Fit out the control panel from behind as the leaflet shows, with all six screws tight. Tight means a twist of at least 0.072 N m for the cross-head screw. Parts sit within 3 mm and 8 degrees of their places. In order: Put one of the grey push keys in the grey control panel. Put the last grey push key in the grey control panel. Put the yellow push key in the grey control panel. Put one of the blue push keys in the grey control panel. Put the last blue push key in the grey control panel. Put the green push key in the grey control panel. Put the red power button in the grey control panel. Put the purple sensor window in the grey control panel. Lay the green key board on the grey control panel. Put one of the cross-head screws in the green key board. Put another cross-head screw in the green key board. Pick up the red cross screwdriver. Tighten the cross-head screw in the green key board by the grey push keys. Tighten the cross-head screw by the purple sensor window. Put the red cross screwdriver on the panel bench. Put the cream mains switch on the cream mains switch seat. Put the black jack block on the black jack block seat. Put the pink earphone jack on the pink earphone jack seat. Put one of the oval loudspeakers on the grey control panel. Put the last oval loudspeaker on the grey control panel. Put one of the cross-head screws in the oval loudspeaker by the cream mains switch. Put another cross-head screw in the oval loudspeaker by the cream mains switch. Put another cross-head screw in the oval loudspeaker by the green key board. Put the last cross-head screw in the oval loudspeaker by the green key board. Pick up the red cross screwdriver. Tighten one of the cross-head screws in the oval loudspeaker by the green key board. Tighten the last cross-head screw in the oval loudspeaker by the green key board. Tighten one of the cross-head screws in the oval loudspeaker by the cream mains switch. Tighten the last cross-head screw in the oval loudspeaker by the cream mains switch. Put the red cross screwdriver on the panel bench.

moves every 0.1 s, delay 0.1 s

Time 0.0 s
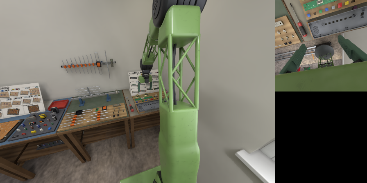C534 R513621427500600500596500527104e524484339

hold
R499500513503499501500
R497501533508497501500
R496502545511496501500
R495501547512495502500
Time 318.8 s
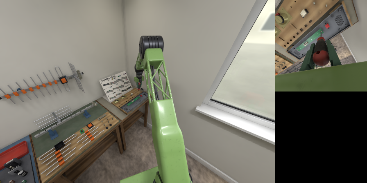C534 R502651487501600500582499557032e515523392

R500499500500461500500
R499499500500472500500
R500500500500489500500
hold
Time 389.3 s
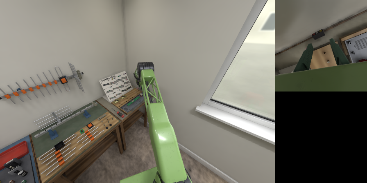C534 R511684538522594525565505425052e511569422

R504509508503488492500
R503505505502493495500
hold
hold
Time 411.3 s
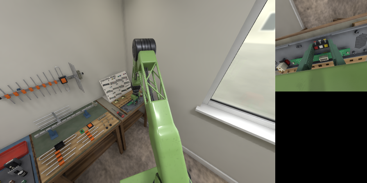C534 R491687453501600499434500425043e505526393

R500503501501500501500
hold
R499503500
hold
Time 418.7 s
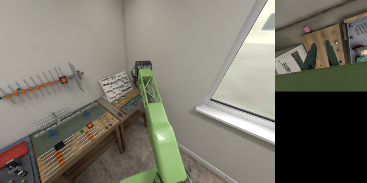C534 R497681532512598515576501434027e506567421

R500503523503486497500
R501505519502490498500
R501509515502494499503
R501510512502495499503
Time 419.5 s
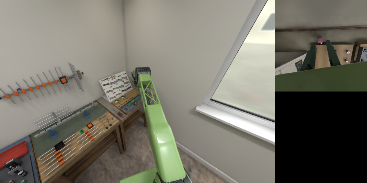C534 R498687546512597522589500454026e507581426

hold
R500499500501500500500
hold
hold
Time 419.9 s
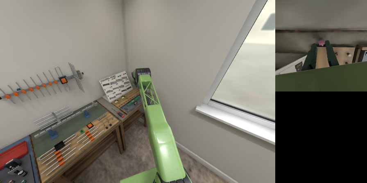C534 R498688546512597523589500454026e507582427

hold
hold
R500502500
R500504501
R501506501
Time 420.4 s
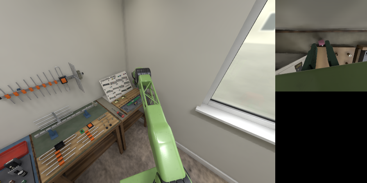C534 R498689546512597523589500454026e507582427

R501506501
R501505501
R501505502
R501505502
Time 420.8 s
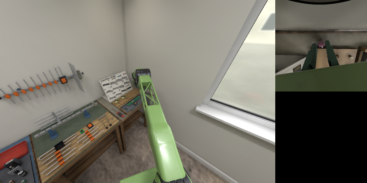C534 R498691547512597523589500454026e507584427

R501506501
R501505501
R501504501
R500503501
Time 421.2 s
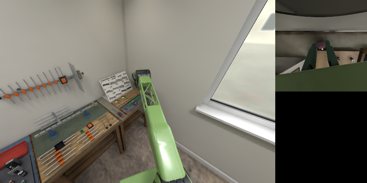C534 R498693547512597523589500454026e508586428

R500502500
R500502500
R500503501
hold
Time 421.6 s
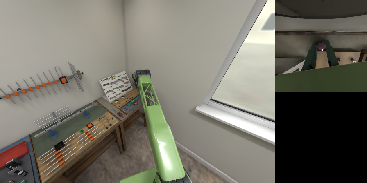C534 R498694548512597523589500454026e507587428

hold
hold
hold
R500500500500500500474
hold
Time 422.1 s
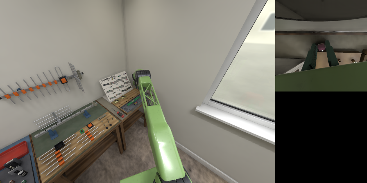C534 R498695548512597523589500454026e507587429

hold
hold
hold
hold
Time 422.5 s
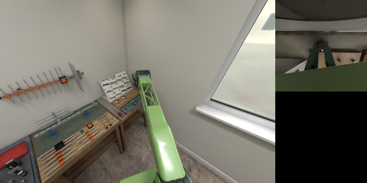C534 R498695548512597523589500454017e507587428

R500498500
R500495500
R500493500
R500492499
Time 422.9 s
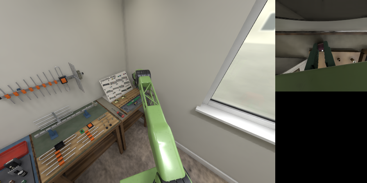C534 R498693548512597523589500454017e508586428

R500488493500498500500
R499482486500496500500
R498479483500495500500
R498481482500494500500
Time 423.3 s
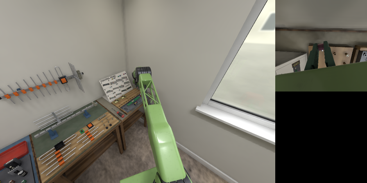C534 R498686543511596524591500459017e508575424

R500486477500490500500
R501489472499486500500
R502492469499484500500
R503494469499483500500
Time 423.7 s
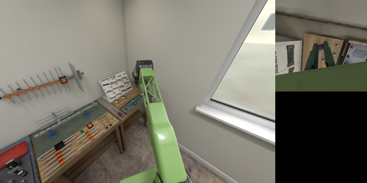C534 R498681531506596526597500478017e510560417

R503493469500483500500
R502493469500483500500
R501493468499483500500
R502493469499484500500
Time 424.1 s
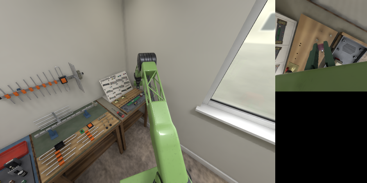C534 R499678519500596527600500501017e512549411

R502497470499484500500
R503500470499484500500
R503502470499484500500
R503502470500484500500
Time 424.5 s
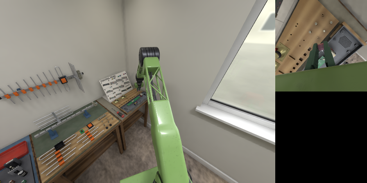C534 R500677504493597525596500529017e515537404

R503502470500484500500
R503501470499484500500
R503500470499484500500
R503501469499483500500
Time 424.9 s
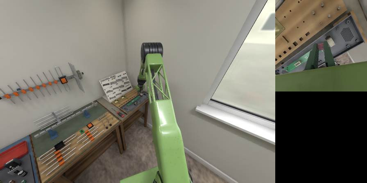C534 R501678490487597523586499551017e518531399

R503502469500483500500
R503503469500484500500
R504510466499485500500
R505516466499487500500
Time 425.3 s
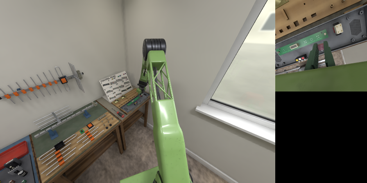C534 R503680476482597519571499571017e521526395

R504514478499492500500
R502509492
R500507499
R500507500
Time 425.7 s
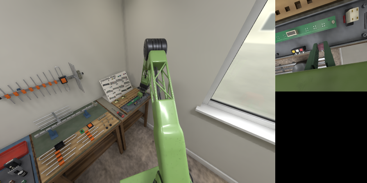C534 R504685470481597517565500576017e521527396

R500507499
R500506499
R500504499
R500502500
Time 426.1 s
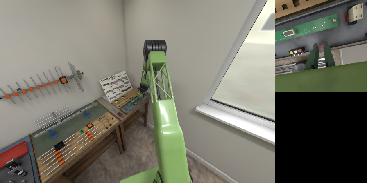C534 R504687469481597517565500576017e521528397

hold
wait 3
R500501500
hold
R499501499
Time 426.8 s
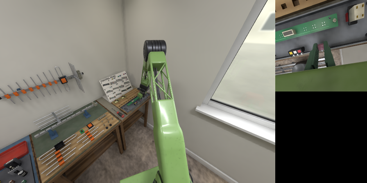C534 R504688469481597517565500576017e521529397

R499501499
R500502500
hold
R500502500
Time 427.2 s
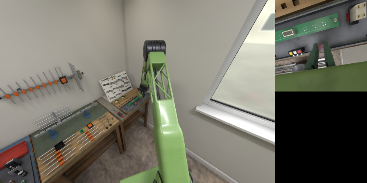C534 R503688469481597517565500576017e521529398

R500502500
R500502500
R500503500
hold
R500500500
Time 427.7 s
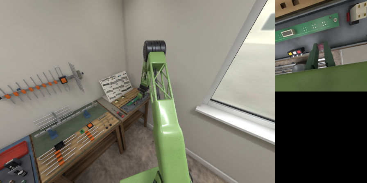C534 R503689469481597517565500576017e521529398

hold
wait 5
R500502500
R500505500
R500507500
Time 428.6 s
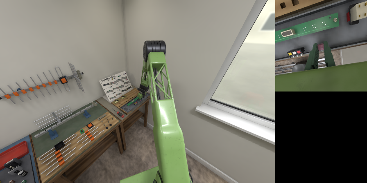C534 R503689469481597517565500576017e521530398

R500508500
R500508499
R500507499
R500509499
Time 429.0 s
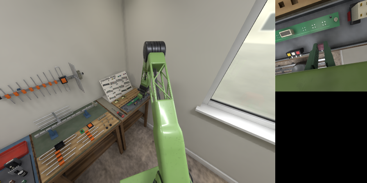C534 R503690470481597517566500576017e521530399

hold
R500510499
hold
hold
R500511499
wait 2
R500509499
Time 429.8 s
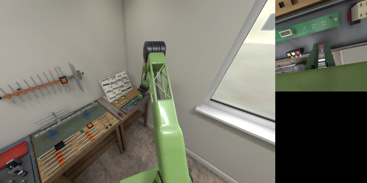C534 R503690470480597517566500576017e521530399

R500507500
R500505500
R500503500
R500501500
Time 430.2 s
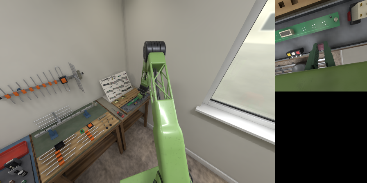C534 R503690469481597517566500576017e521530399

R500499500
hold
hold
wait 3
R500499500500500500514
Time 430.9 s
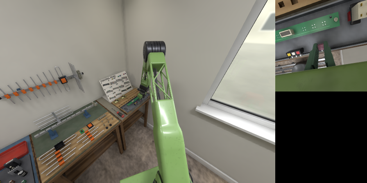C534 R503690469481597516565500576017e521530399

R500499499500500500512
R501494499
R501489499
R502486499
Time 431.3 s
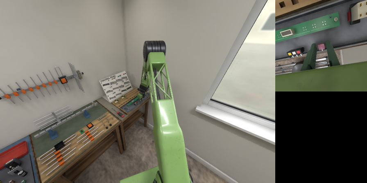C534 R504688469481597517566500576029e521528397

R502488499
R501493499
R500497499500500500504
R499500500
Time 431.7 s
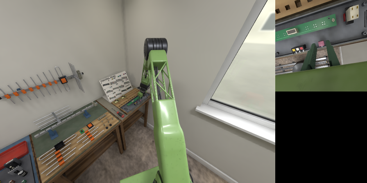C534 R504683469481597517566500575029e522525395

hold
R500501500500500500497
hold
hold
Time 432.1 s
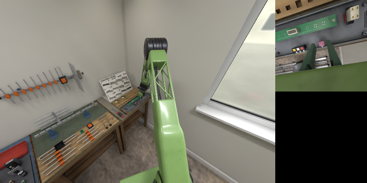C534 R504684469481597517566500575030e522526395

hold
R487495499498500498505
R474491498497500496510
R469489498496500495500
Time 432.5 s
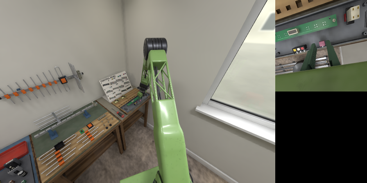C534 R500682468483597515566500575036e517525394

R470490498496500495500
R462495499497500496500
R454499500497500496500
R451501501497500497503
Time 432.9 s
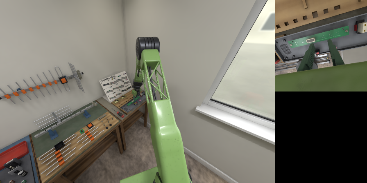C534 R484679468489599509566500575040e504526392

R451500501497500497504
R452499501497500497500
R451501502498500497500
R452501502498500497500
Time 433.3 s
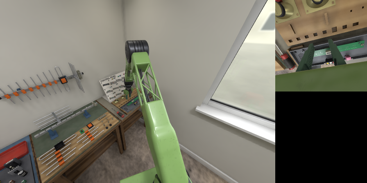C534 R462679468494600505566500575044e489530392

R452500502497500497500
R453500502497500497505
R455502502498500498500
R468504501499500499497
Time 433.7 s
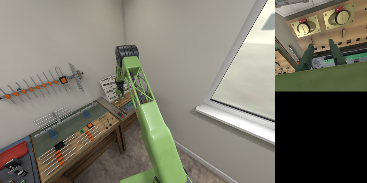C534 R441679469499600501566500575049e475537392

R483506500
R490505501
R490505500
R489506500
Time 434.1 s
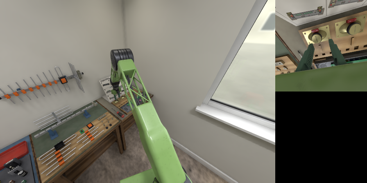C534 R433681470500600500566500575046e471541393

R490505500
R494503500
hold
hold
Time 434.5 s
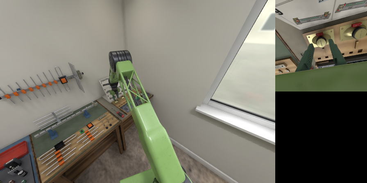C534 R430683470500600500566500575046e469542393

R501500500
R501502500
R501505500
R500506500
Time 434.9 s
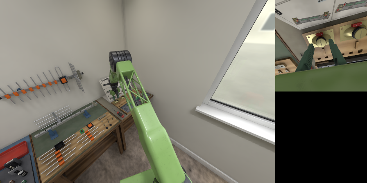C534 R430684470500600500566500575046e469543393

R500505499
R501505499
R501506500
R500505500
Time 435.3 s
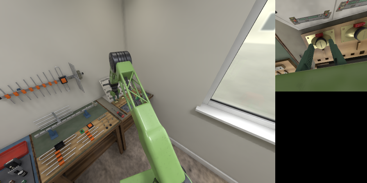C534 R430687470500600500566500575046e468544394

R499504500
R500504500
R500504500
hold
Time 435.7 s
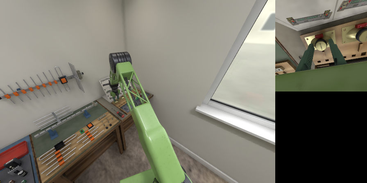C534 R430688470500600500566500575046e468545395

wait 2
R500500500500500500460
R500500500500500500460
R500500500500500500460
R500500500500500500462
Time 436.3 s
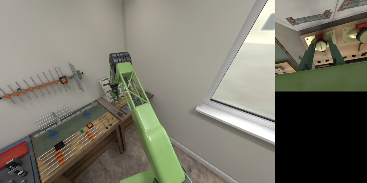C534 R430688470500600500566500575034e468545395

hold
hold
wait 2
R500497500
R500495500
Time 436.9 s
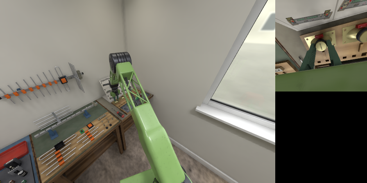C534 R430688470500600500566500575034e468545395

R500494500
R501493500
R504486496500505500500
R508480492500511500500
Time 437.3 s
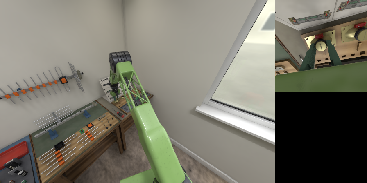C534 R430686470500600500566500575034e469544394

R510485489500514500500
R511495489499516500500
R511500488499516500500
R511499488500516500500
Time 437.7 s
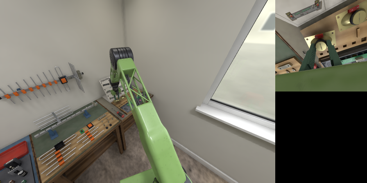C534 R435680465500600500582500558034e472536390

R510499488500516500500
R511499488500515500500
R511499489500515500500
R511499488500516500500
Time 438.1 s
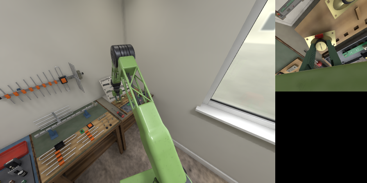C534 R440680459500600500593500537034e475532388

R511500489500516500500
R511499489500515500500
R512499488499515499500
R512499488500516499500
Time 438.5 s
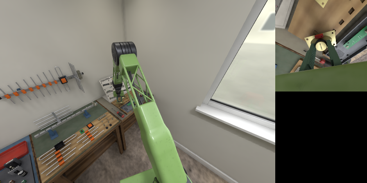C534 R445680454500600500599500513034e477528385

R511500488500516500500
R511499488500516500500
R511499488500515500500
R510499488500515500500
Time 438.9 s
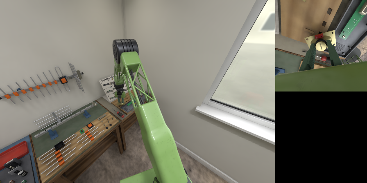C534 R450680449500600501599500488034e480525383

R510499489499516500500
R511499489499516500500
R511500488500515500500
R511499488500515500500
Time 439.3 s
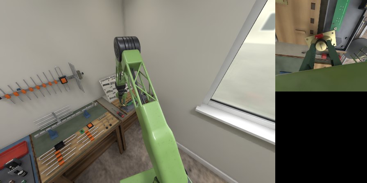C534 R455680444500600500593500465034e482522381

R511499489500516500500
R511499489500516500500
R511499488500516500500
R511500489500514499500
